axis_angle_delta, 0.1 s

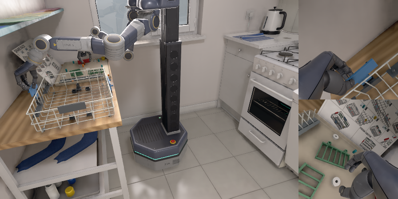R 499 -237 902, 0 0 -100, 100 0 0, 43, tips 15 18 124, 23 75 126, 6 76 125, -10 40 66, -21 39 59. L 718 333 974, 8 -1 -100, -99 8 -8, 1, tips 15 -36 124, 21 -53 126, 4 -52 124, -13 -49 121, -28 -49 110. Base. Camera 340 1257 1328, -19 -85 -50, -97 25 -6

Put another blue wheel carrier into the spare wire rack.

right position: 0.0 0.0 0.0; rotation: -0.56 -0.06 0.83 0.2; gripper: 4.2; thumb: 0.0 0.0 0.0; index: 0.0 0.0 0.0; middle: 0.0 0.0 0.0; ring: 0.0 0.0 0.0; little: 0.0 0.0 0.0
left position: -0.1 0.0 -0.1; rotation: 0.04 0.12 -0.99 0.5; gripper: 0.0; thumb: 0.0 -1.4 -0.5; index: -0.1 0.8 -0.3; middle: 0.0 0.1 0.0; ring: 0.1 0.3 -0.2; little: 0.0 0.0 0.0
